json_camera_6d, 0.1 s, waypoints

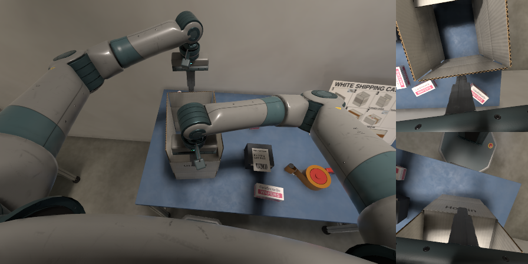R -12 109 638, -1 52 85, -100 3 -2, 0. L -28 -179 752, 0 52 85, -100 3 -2, 0. Base. Head 8 58. Camera 1625, 0 -53 -85
{"right": {"position": [-0.012, 0.109, 0.638], "rotation": [0.034, 0.854, -0.520, -0.999, 0.026, -0.022], "gripper": 0.000}, "left": {"position": [-0.028, -0.179, 0.752], "rotation": [0.033, 0.852, -0.522, -0.999, 0.028, -0.018], "gripper": 0.000}, "base": [0.000, 0.000, 0.000], "head": [0.139, 1.011]}

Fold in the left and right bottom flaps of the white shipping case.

{"right": {"position": [-0.010, 0.137, 0.668], "rotation": [0.034, 0.850, -0.526, -0.999, 0.027, -0.021], "gripper": 0.000}, "left": {"position": [-0.028, -0.179, 0.753], "rotation": [0.033, 0.851, -0.524, -0.999, 0.027, -0.018], "gripper": 0.000}, "base": [0.000, 0.000, 0.000], "head": [0.138, 1.011]}
